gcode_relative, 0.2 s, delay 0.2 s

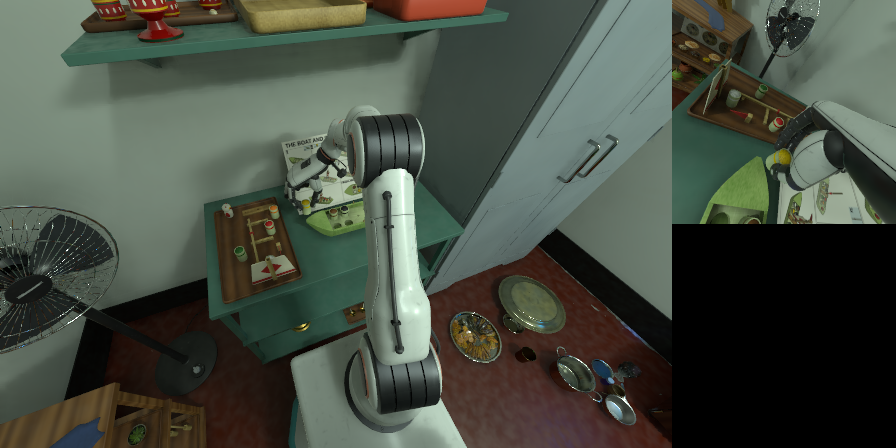R 668 5 139, 1 1 -100, 24 97 1, 25, tips 21 42 177, 34 86 178, 9 90 178, -14 61 79, -32 60 72. Base. Camera 15 129 788, 61 -23 -76, -35 -94 0

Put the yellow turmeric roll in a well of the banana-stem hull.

G91 G1 X-12.7 Y-36.1 Z-0.5 A0.0 B0.0 C2.1 S10.2
